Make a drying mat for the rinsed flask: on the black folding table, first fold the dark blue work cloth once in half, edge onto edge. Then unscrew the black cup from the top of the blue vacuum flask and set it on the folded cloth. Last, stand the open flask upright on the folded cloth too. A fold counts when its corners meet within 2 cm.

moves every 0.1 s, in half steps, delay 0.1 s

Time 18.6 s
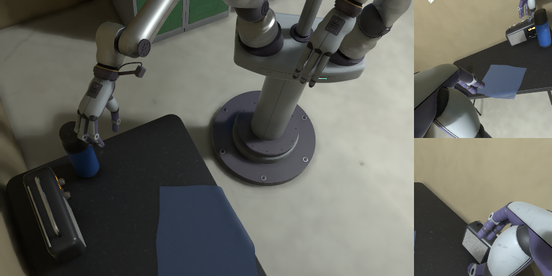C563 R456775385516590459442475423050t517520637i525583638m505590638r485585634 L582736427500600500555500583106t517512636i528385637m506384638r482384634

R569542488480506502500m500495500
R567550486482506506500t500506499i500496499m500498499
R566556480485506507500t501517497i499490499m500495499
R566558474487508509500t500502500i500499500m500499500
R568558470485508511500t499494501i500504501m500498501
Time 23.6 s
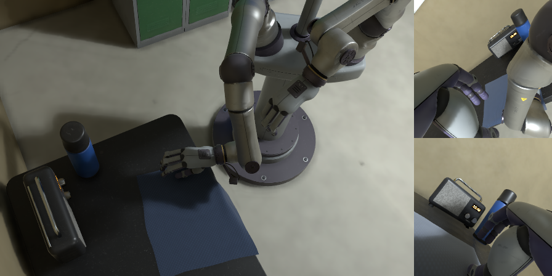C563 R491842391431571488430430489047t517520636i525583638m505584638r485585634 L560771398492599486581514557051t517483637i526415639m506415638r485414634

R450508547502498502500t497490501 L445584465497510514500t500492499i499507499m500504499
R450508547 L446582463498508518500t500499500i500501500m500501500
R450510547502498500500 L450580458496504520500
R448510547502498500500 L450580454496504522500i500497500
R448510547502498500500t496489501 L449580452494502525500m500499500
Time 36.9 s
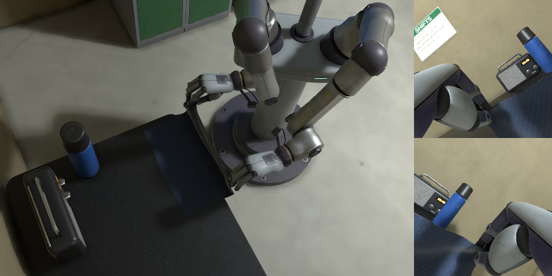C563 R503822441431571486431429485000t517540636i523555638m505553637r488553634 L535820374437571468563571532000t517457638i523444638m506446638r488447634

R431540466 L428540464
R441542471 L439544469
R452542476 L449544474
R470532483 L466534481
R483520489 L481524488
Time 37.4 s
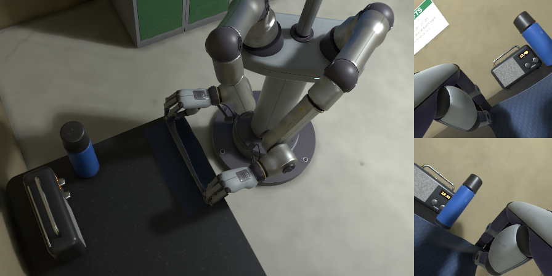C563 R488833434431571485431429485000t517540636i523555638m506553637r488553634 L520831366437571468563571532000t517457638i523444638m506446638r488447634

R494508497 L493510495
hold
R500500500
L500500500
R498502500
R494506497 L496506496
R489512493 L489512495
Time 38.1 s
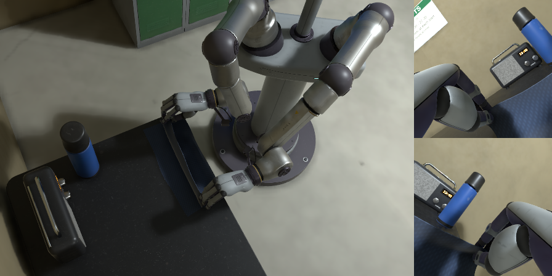C563 R487834433431571485431429485000t517540636i523555638m506553637r488553634 L518832365437571467563571532000t517457638i523444638m505446638r488447634

R481520490 L485522491
R475526488 L481528490
R477526488 L481528488
R481522490 L481522490
R487516493 L487514493
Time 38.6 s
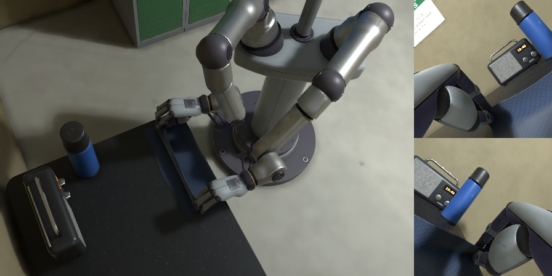C563 R482840430431571485431429485000t517540636i523555638m506553637r488553634 L514839363437571468563571532000t517457638i523444638m506446638r488447634

R492510497 L494510497
L498504498
hold
R500500500
hold
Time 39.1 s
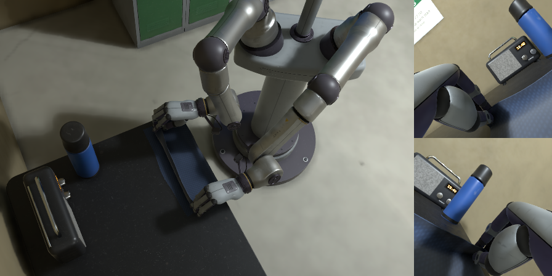C563 R480842430431571485431429485000t517540636i523555638m505553637r488553634 L512840362437571467563571532000t517457638i523444638m506446638r488447634

Rt502518494i499487495m500496498r500501500 Lt502477491i499515494r500499500
R498498500t500503500i500503501m500512503r499513503 L498498500t501493498i500499500m500493501r499488503
R496498498t499471504i503535504m500541505r497536505 Lt500525502i503470503m500465503r497466504
R494496497t500453501i505551502m500554503r495558500 L494496499t500542501i504452501m500453501r495447500
R489492493t501454499i505552498m500549498r496546498 L488494497t500549499m500455498
R481494490t501458494 L476492500t500534496i503472496
R470500485t502458491i501514496m500512497r499511497 L468502505t500529495m500488497r499491497
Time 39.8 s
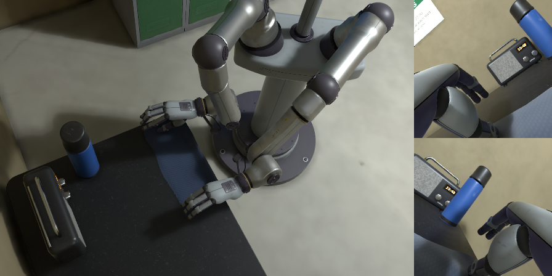C563 R478839429431570485431429485076t515516640i528607640m506609640r483608636 L510837361437570467562571532074t516488640i527399640m506397640r483395636

R464502483t503459489 L461506510t502526495
R464502481t506462488 L461502510t504523495
R468490483t509467488 L475488512t506518495r500499500
R473470486496500504500t511473489 L493466515t507513496
R483450493490502505500t510482491 L513438509502496496500t505507497
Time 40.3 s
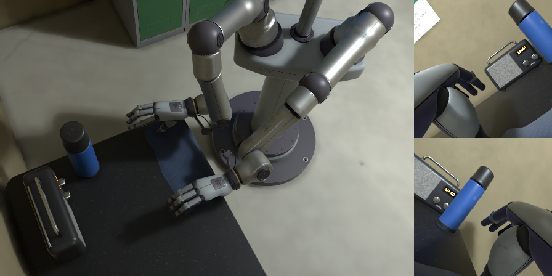C563 R470834425432572486429431484106t515475631i528615637m506615638r482615634 L503833364438571468564570532106t516516634i528391638m506390638r483390634

R492438499484502505500t502505503 L526418500501494488500t500493502
R492438501472504505500t497518508 L530404501502494478500t498488503
R488446501460506504500t496520509 L529400509505492469500t498489504
R486454503456506502500 L525400530507494463500t499493502
R486462503458504502500 L521408552509496461500
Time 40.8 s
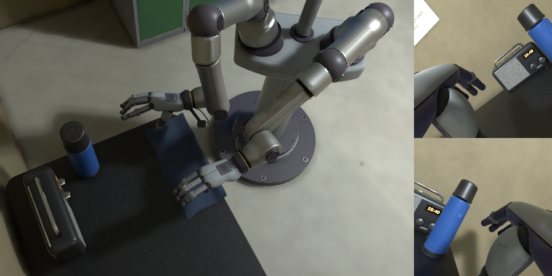C563 R467819424429565471431427505106t518484634i528615637m505615638r482615634 L510809366454582466573557538102t517509636i528391638m505390638r483390634

R486472503456504500500t499503501 L526412564509496461500
R486484503456504498500 L536418569508496459500
R484492501458504498500 L550430568508496459500
R484498497457502496500 L558436567509498461500
R484506495455502496500 L566446564511504463500
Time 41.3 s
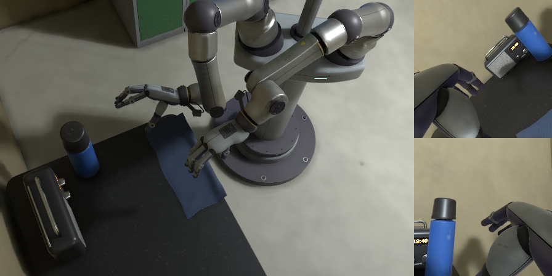C563 R463813423429549450431437536106t517488636i528615637m506615638r482615634 L522788383488595472587524544100t517507637i528391638m505390638r483390634

R482510496455504496500 L570452566513512463500
R479512492457504496500 L572458566517522466500
R477512490457502496500 L572460566520532472500
R477514486457502496500 L572464564522542480500
R474516484458502498500 L568468560523550486500
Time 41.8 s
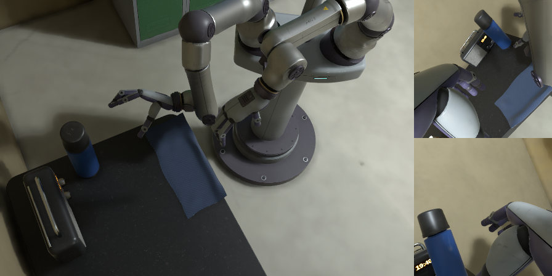C563 R457815420429528435430460560106t517488636i528615637m506615638r482615634 L542776402512598484596492526100t517507637i528391638m505390638r483390634

R472516480458502498500 L561472553524554494500
R468516477458500498500 L554472547522556502500
R465514473456500498500 L552472541519558508500
R466514475458498500500 L546474538517554512500
R472510478466498501500 L537478529513544513500
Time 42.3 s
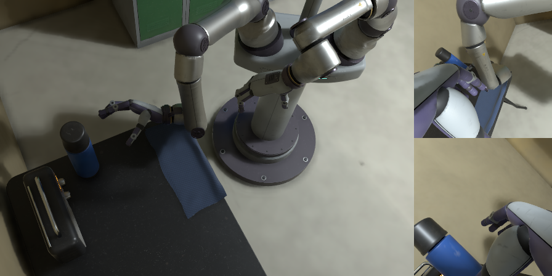C563 R448818414428500430431489571106t517488636i528615637m505615638r482615634 L558767416507600495596492472100t517507637i528391638m505390638r483390634

R478508484476498500500 L524484518509532511500
R489504491488498499500 L511492507505518508500
hold
R500498500500500500500 L500502500
hold
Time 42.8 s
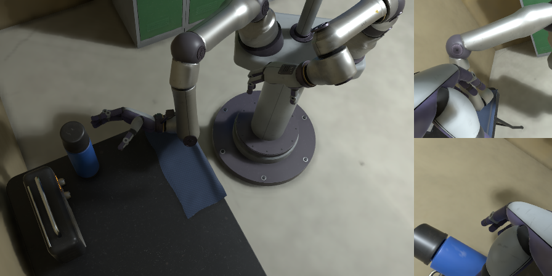C563 R445819411429490430430500571106t517488636i528615637m506615638r482615634 L562764420500600499588500453100t517507637i528391638m505390638r483390634

R500500500
Rt500505501i500497501m500498500r500498500
R493500495i500495501m500495500r500496500
R485498485r500496500
R470496475t500502501m500501500r500497500
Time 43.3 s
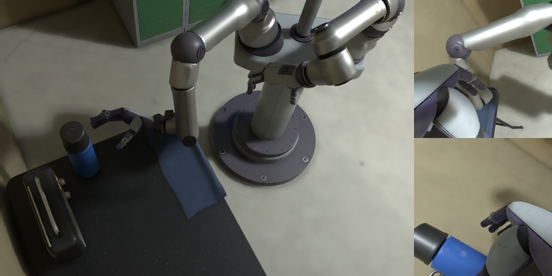C563 R443818409429489430430500571102t517493637i528611638m505612638r483612634 L562764420500600500589500454100t517507637i528391638m506390638r483390634

R457492466t500506501i500498501m500501500
R450492458t499500500i500499500m500498500
R448492455
R447492451t500497499
R449492452
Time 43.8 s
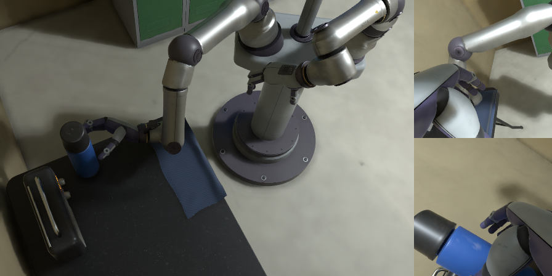C563 R429817398429489430430500571100t516494637i528609638m505610638r483611634 L562764420500600500589500454100t517507637i528391638m505390638r483390634

R458492460
R465494467
R474496474
R480496480
R487498487
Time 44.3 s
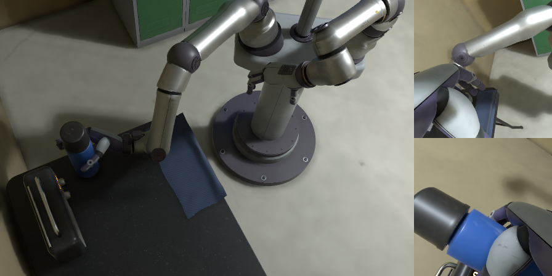C563 R421815389429489430430500571100t517493637i528609638m505610638r483611634 L562764420500600500589500454100t517507637i528391638m505390638r483390634

R491500491
hold
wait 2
Rt500506500i500496500m500496500r500496500
hold
Ri500496500m500496500r500496500
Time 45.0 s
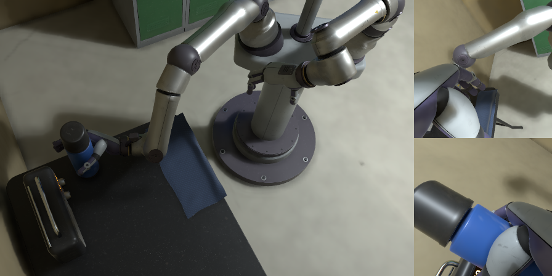C563 R419815388429489430430500571095t517496637i528607638m505608638r483609634 L562764420500600500589500454100t517507637i528391638m505390638r483390634

Rt500505500i500496500m500496500r500496500
Rt500506500i500496500m500496500r500496500
Ri500496500m500496500r500496500
Rt500505500i500496500m500496500r500496500
Rt500505500i500496500m500495500r500496500
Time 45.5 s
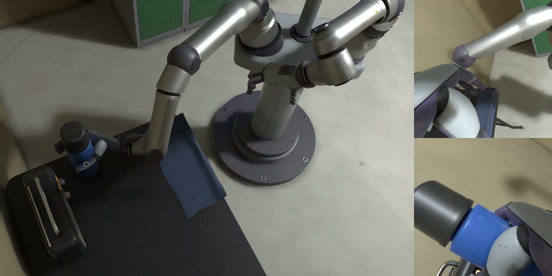C563 R419815388429489430430500571080t517505637i527600638m506601638r484602634 L562764420500600500589500454100t517507637i528391638m505390638r483390634

Rt500505500i500496500m500495500r500496500
Rt500505500i500496500m500495500r500496500
Rt500504500i500496500m500495500r500496500
Rt500504500i500496500m500495500r500496500
Rt500504500i500496500m500495500r500495500
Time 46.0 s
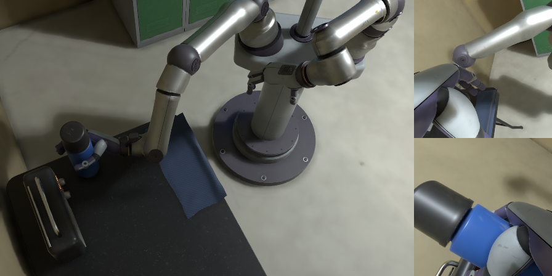C563 R419815388429489430430500571066t517512637i526594638m505594638r484596634 L562764420500600500589500454100t517507637i528391638m506390638r483390634

Rt500504500i500496500m500495500r500495500
Rt500504500i500496500m500494500r500495500
Rt500498500i500496500m500494500r500495500
Ri500495500m500494500r500495500
Ri500495500m500494500r500495500
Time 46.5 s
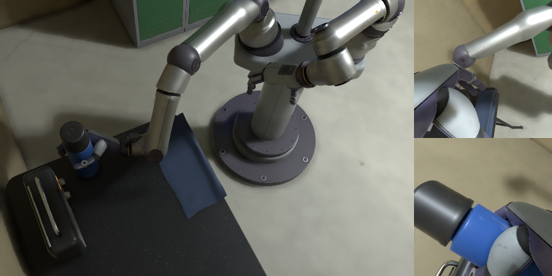C563 R419815388429489430430500571057t517513637i526588638m505585638r485589634 L562764420500600500589500454100t517507637i528391638m506390638r483390634

Rt500499500i500495500m500494500r500495500
Ri500500499m500494500r500495500
Ri500501500m500494500r500495500
Rm500494500r500494500
Rm500494499r500494500
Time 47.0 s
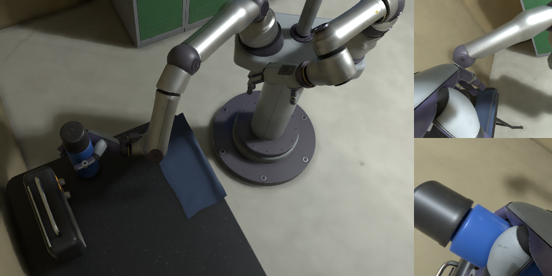C563 R419815388429489430430500571053t517512637i526587638m505576638r486581634 L562764420500600500589500454100t517507637i528391638m505390638r483390634

Rm500494500r501494500
Rm500494500r500499500
Rt501517499i499492499m500497499r500498499
Rt502533494i499483497m500494497r500496499
Rt503543489i498477495m500490495r500494498
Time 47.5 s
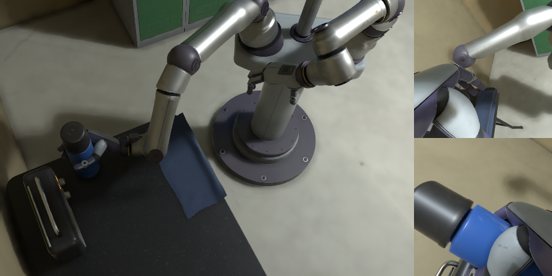C563 R420815388429489430430500571042t518519636i525583638m505572638r486578634 L562764420500600500589500454100t517507637i528391638m506390638r483390634

Rt502535490m500487494r501493498
Rt501529492i498480495r501492498
Rt501527494
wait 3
R500490500
R500478502
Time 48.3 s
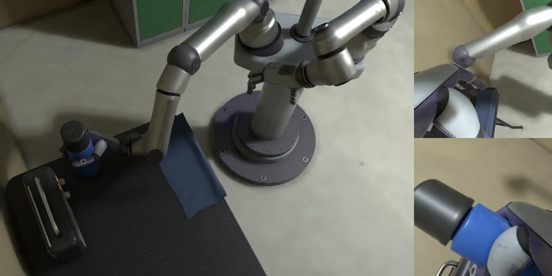C563 R419815388429490430430500571035t518523635i525580637m506570637r486576633 L562764420500600500589500454100t517507637i528391638m506390638r483390634

R508460503500494500500
R523452506500484500500t500529493
R543464512500468500500
R560486521502454500500
R573498526502446500500
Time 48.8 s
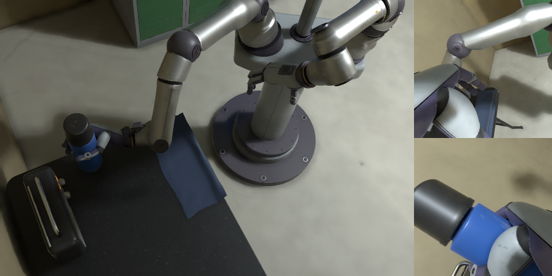C563 R427807389442489419418500558035t517524634i525580637m505570637r486576633 L562764420500600500589500454100t517507637i528391638m506390638r483390634

R581500525500442500500
R582502521500440500500
R580500523500438500500
R580500521500438500500
R580500521500438500500
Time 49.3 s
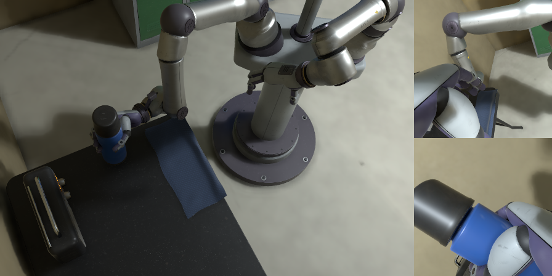C563 R451806395493489401400500507035t517524634i525580637m506570637r486576633 L562764420500600500589500454100t517507637i528391638m505390638r483390634

R582502521500438502500
R580500519500440502500
R580500519502440500500
R582500519502438502500
R586502518500438502500
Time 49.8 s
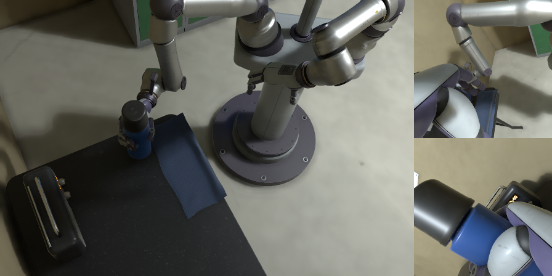C563 R475806400547489412412501453035t517524634i525580637m506570637r486576633 L562764420500600500589500454100t517507637i528391638m505390638r483390634

R588502516500442502500
R590502516502444502500
R590502516502448502500
R590502516500452502500
R592504516500458502500
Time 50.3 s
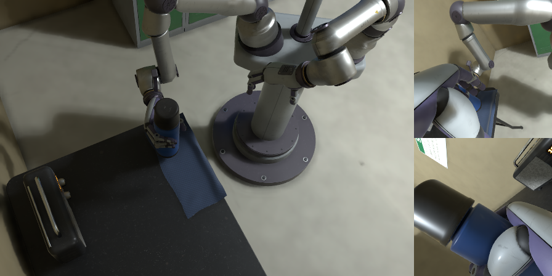C563 R501806406584489447446501416035t517524634i525580637m505570637r486576633 L562764420500600500589500454100t517507637i528391638m505390638r483390634

R596504515500460502500
R596502515500462502500
R594500516500464502500
R596502515500464502500
R594502516500464502500
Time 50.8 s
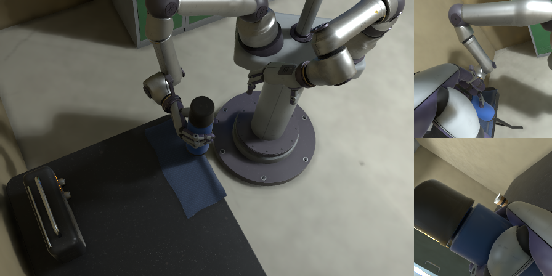C563 R528807412597489480480500402035t517524634i525580637m505570637r486576633 L562764420500600500589500454100t517507637i528391638m506390638r483390634

R596502515500464502500
R598502515500466500500
R596500515500466500500
R598500515500466502500
R594500514500466502500
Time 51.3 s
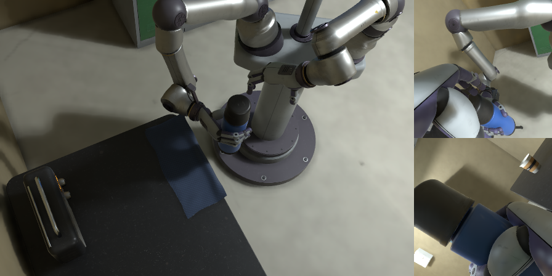C563 R555807418598488513513500401035t517524634i525580637m505570637r486576633 L562764420500600500589500454100t517507637i528391638m505390638r483390634

R575500511500472502500
R551500507498482502500
R526500504498492502500 L500500500
R508500501500498500500
hold
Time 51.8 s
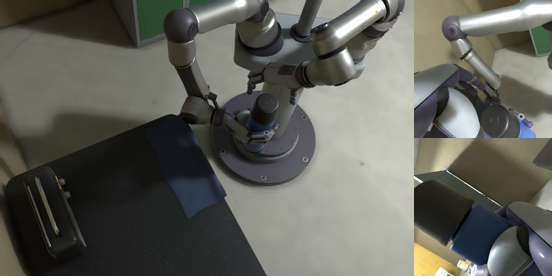C563 R570807421594489531531500405035t517524634i525580637m505570637r486576633 L562764420500600500589500454100t517507637i528391638m505390638r483390634

hold
R500498500500500502500 L502514500500510500500
L502530502500524500500
L502544502502534500500
R500500500498500502500 L504550500500540500500
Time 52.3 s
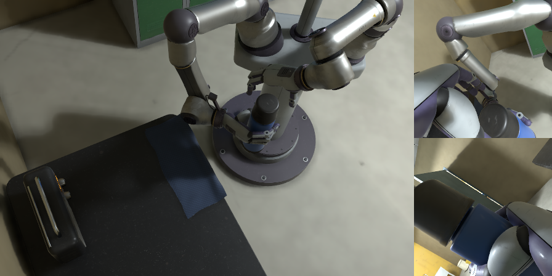C563 R570807421594489531531500405035t517524634i525580637m506570637r486576633 L562769420500600500582500443100t517507637i528391638m506390638r483390634

Ri499482496r500492498 L504556498500540500500
L502554498502536500500
L502544498502528500500
R500498500 L502528500500518500500
L500514500500510500500
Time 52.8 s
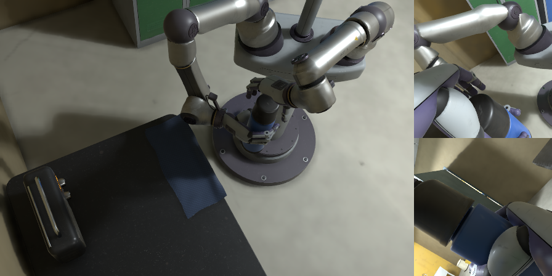C563 R570808421595490531531500405035t517524634i525580637m506570637r486576633 L563782420500600500560501420100t517507637i528391638m506390638r483390634

hold
L500500500
hold
Lt500497500i500504500m500503500r500503500
Lt500495500i499506500m500506500r500505500
Lt499495500i499506500
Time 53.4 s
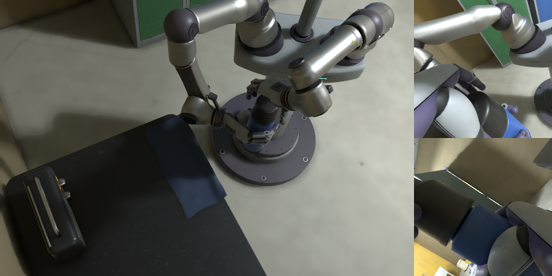C563 R570808421595490531531500405035t517524634i525580637m506570637r486576633 L563783420500600501558501419097t517505637i528393638m506391638r483391634

Lt499495500i499506500m500506500r500505500
Lt499495500i499506500m500505500r500505500
Lt500495500i499506500m500505500r500505500
Lt500495500i499506500m500505500r500505500
Lt500495500i499506500m500505500r500505500
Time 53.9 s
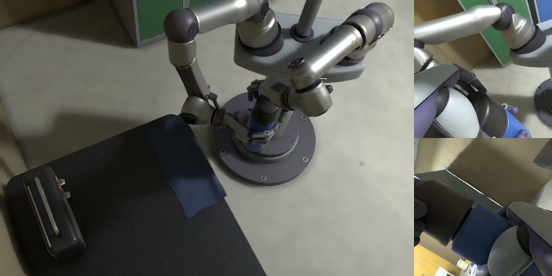C563 R570808421595490531531500405035t517524634i525580637m505570637r486576633 L563783420500600501558501419080t516497637i527402638m505400638r484399634

Lt500495500i499506500m500505500r500505500
Lt500496500i499506500m500505500r500505500
Rt500528494i499482496 Lt500496500i499505500m500499500r500505500
Lt500496500i500505500m500499500r500505500
Lt500496500i500499500r500505500
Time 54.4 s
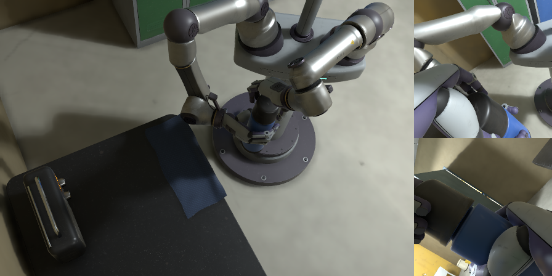C563 R570808421595490531531500405035t517523635i525580637m505570637r486576633 L563783420500600501558501419068t516491637i526410638m506403638r484406634

Lt500496500i500499500r500505500
Lt500494500i500504500m500502500
Lt501479498i499515499m500507500
Lt502465493i498523497m500512499r500505499
Lt503460490i498525495m500513498r500507499
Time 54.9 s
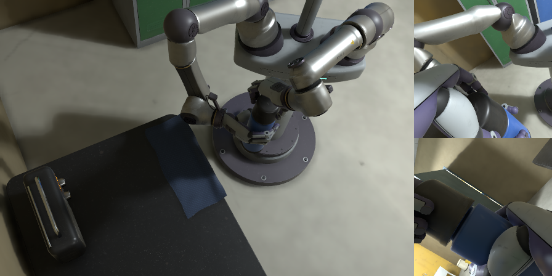C563 R570808421594490531531500405035t517523635i525580637m505570637r486576633 L563783420500600501558501419062t517486637i526411638m506405638r485410634

Lt503459490i498526495m500514498
Li498527495m500515498
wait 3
L500500500498482500500
L498500502498462500500
L494500505500436500500
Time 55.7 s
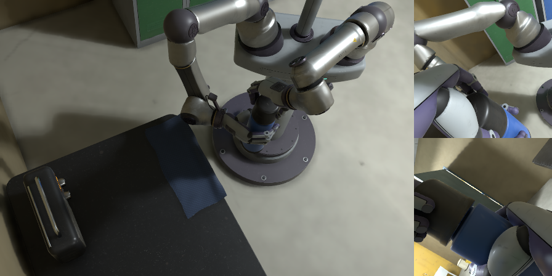C563 R570808421594489532532500405035t517523635i525580637m506570636r486576633 L563783420500600500568500426061t512486637i526413638m505405638r485409634

L490500505500410500500t509459489i498524495
Ri499484497m500492497r500493498 L492500503500398500500t515458490i498522495m500515497r500508499
L492500499498398502500t521458490i499519496
L493498495496404502500t526458490r500510500
L495498492498412500500t526458490r500510500
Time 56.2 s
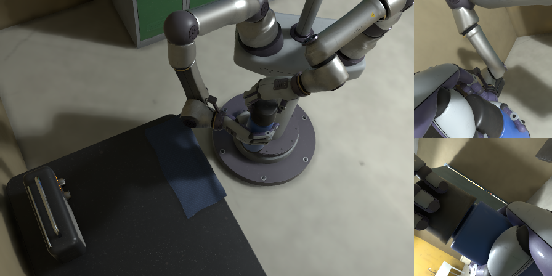C563 R570808421593489535535501406033t516523635i525577636m505566636r486572632 L560783422499600501600501499060t514486637i526414638m506405638r485408634

Rt501530493i500486497m500495497 L496500496498422498500t512459489i498523495r500508500
L496502498498436498500t503461489i498527494r500507499
L496502500500446500500
L498502498500448500500t498462489r500507499
L496500498500448500500
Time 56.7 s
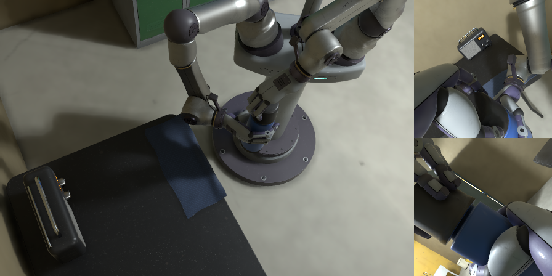C563 R570808421594490532532500405033t516523635i525577636m506566635r486572632 L559783421498600500584501555059t524484637i526411638m506406638r485412634

L496502498500448500500t497461489
L496500498498446500500
L498500496498444500500
L497502492500434500500t498460490i498526495
L497500490500416500500
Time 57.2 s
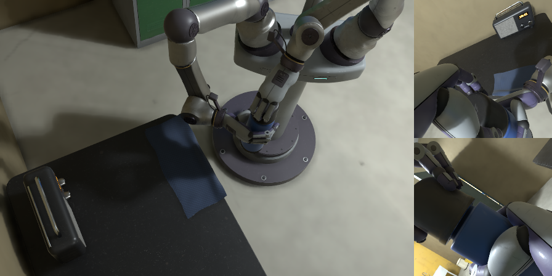C563 R570808421594490532532500405033t516523635i525577636m506566635r486572632 L558783420498600500545501589060t521485637i526412638m505406638r485411634

L497500488500404498500
L499500488498400498500t498459489i498525495
L501500488498402500500
Rt503530493i500487498m500496499r500495499 L503500490498402500500
L507500489500402498500
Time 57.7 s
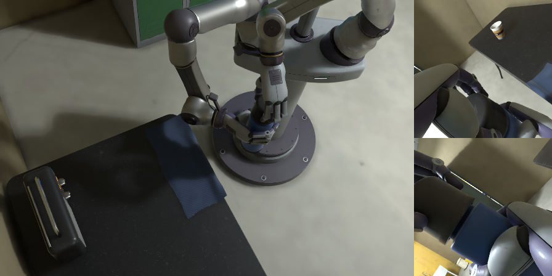C563 R570808421594490532532500405033t516523635i525577636m505566635r486572632 L557782417497600499456500590060t518487637i526414638m505407638r485411634

L507500489500402498500
L505500493500428496500
L504500498500466496500
Lt500458489i499523495m500512498
hold
